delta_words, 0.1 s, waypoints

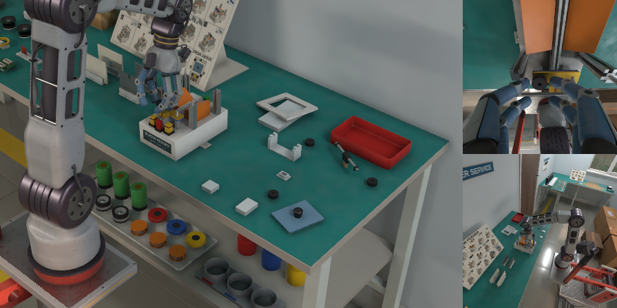R -164 981 1534, -16 97 -20, 77 0 -64, 31, tips 18 -23 146, 18 24 147, -18 23 146, -18 -23 147. Base. Camera 1100, 1 59 80, 100 -2 0

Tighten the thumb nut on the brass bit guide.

R right 2 near 2 ccw 10t500500500i500500500m500500500r500500500 B500500500
